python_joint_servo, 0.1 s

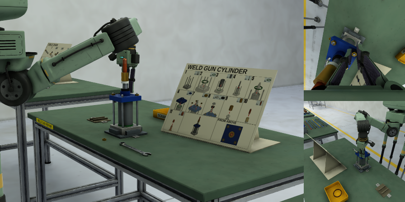R joints 35 116 -86 93 -62 100 -57, 694 110 172, -11 -10 -99, 88 45 -14, 13. Torso joints 570. Base. Camera -193 -1353 408, 56 81 -17, 82 -57 0
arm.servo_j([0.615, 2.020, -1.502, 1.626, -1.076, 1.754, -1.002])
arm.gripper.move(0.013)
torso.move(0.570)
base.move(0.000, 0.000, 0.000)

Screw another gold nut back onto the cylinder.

arm.servo_j([0.613, 2.020, -1.503, 1.624, -1.084, 1.748, -0.477])
arm.gripper.move(0.010)
